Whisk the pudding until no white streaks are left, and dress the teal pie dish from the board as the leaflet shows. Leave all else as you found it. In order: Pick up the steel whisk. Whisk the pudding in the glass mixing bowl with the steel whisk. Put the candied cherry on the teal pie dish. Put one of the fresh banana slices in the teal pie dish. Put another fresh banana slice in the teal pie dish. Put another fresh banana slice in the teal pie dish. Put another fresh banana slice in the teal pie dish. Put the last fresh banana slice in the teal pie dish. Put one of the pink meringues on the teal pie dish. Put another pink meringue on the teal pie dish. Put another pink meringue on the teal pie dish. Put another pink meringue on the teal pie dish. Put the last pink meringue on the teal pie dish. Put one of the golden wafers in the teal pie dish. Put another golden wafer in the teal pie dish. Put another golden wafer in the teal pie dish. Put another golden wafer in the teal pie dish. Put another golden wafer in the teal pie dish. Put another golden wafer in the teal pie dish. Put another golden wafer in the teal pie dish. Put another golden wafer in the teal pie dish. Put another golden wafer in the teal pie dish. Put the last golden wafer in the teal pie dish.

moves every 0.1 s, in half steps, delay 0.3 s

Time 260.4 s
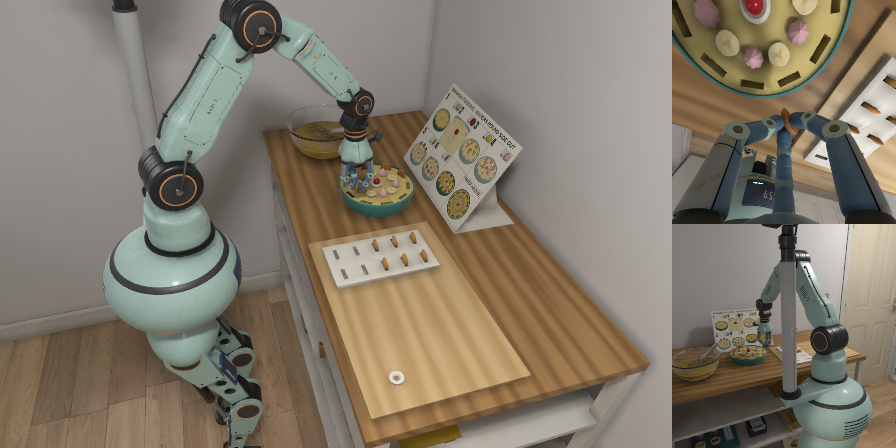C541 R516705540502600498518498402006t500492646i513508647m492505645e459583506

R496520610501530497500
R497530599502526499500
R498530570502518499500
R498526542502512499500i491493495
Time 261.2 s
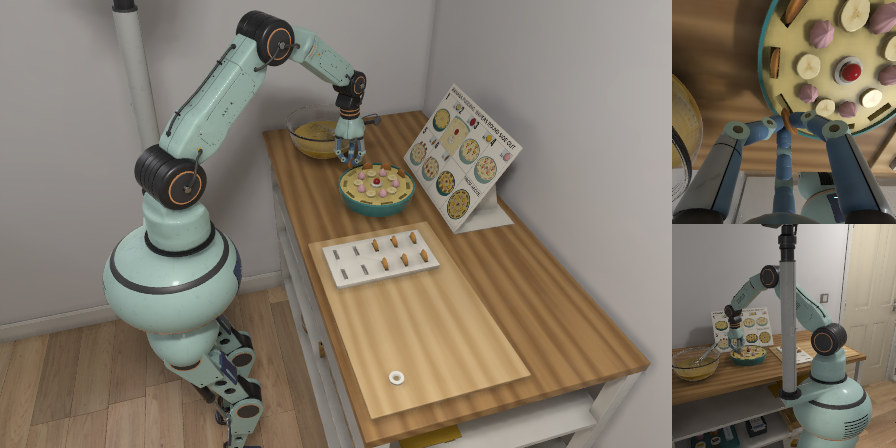C541 R514712580502600497482497402006t500492646i513508647m492505645e463599530

hold
R500504500
R500510500
R500512500
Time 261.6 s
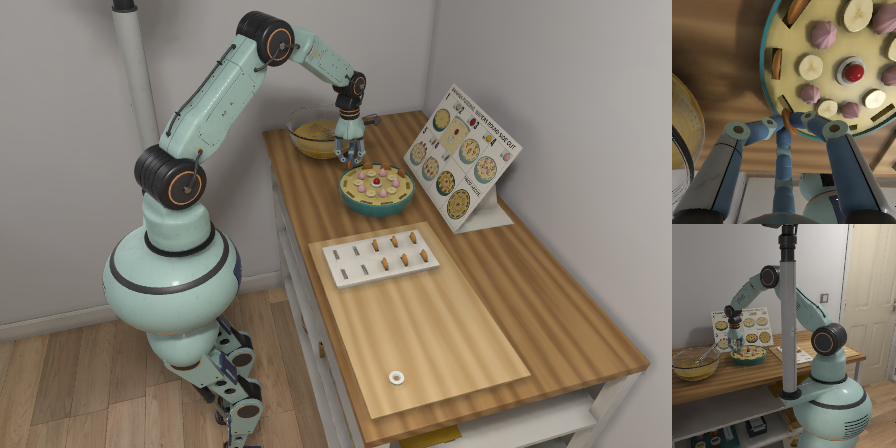C541 R514712580503600498481498402007t500491646i513508647m491505645e463600530

R500512500
R500512500
R500510500
R500510500
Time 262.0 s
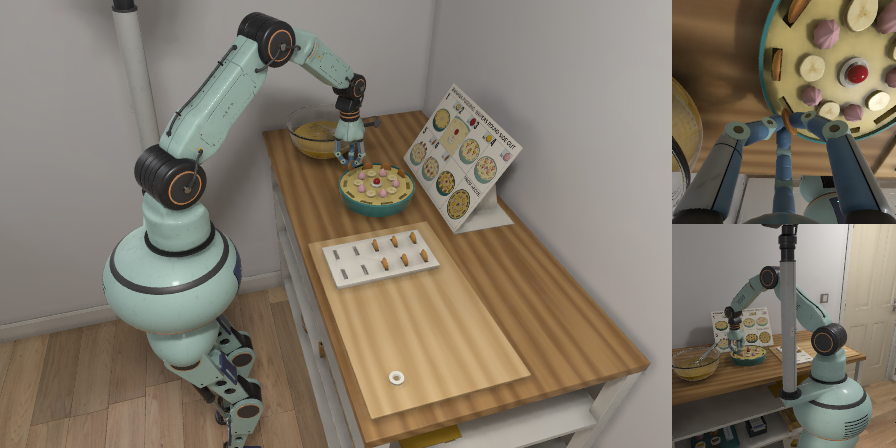C541 R514714581503600498481498402007t500491646i513508647m491505645e463600530

R500512500
R500512500
R500510500
R500510500
